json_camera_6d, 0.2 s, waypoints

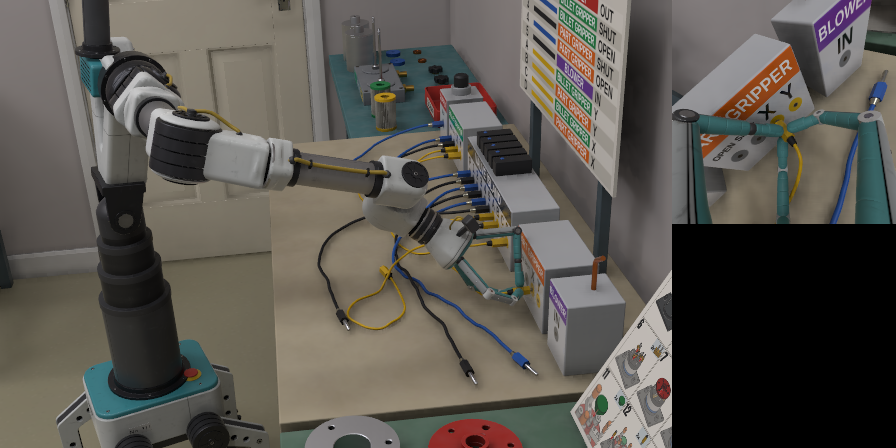R 331 125 1582, 83 55 7, -55 83 0, 9, tips 0 -7 163, 10 5 168, -13 5 167. Base. Camera 877, -6 -89 -45
{"arm": {"position": [0.331, 0.125, 1.582], "rotation": [0.054, 0.038, -0.998, -0.555, 0.832, 0.001], "gripper": 0.009, "thumb": [0.000, -0.007, 0.163], "index": [0.010, 0.005, 0.168], "middle": [-0.013, 0.005, 0.167]}, "base": [0.000, 0.000, 0.000]}

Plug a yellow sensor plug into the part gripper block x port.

{"arm": {"position": [0.332, 0.124, 1.580], "rotation": [0.054, 0.037, -0.998, -0.554, 0.832, 0.001], "gripper": 0.000, "thumb": [0.000, -0.001, 0.160], "index": [-0.005, -0.003, 0.159], "middle": [0.003, -0.002, 0.158]}, "base": [0.000, 0.000, 0.000]}
